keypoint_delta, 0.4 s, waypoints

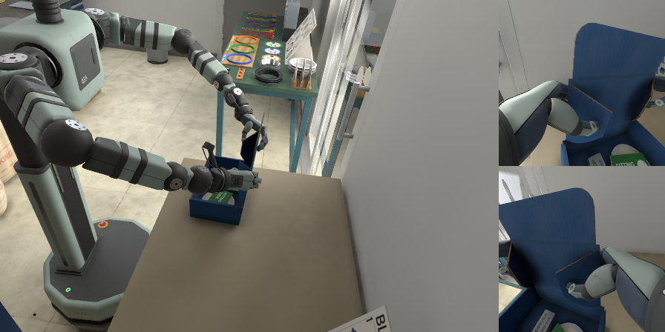R 44 629 749, 14 55 83, 99 0 -16, 32, tips 13 20 103, 17 62 105, 3 67 105, -10 65 102. L 69 629 896, -13 54 -83, -99 0 16, 36, tips 12 -12 104, 18 -60 106, 3 -60 106, -10 -58 102. Base. Camera 1628, 6 62 78, 100 -9 0

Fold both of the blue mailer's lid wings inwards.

R507500505511500498489500502t501506500i500494500m500494500r500491500 L504500490522501496477501503t502482497i500509497m500502498r500502499 B500500500
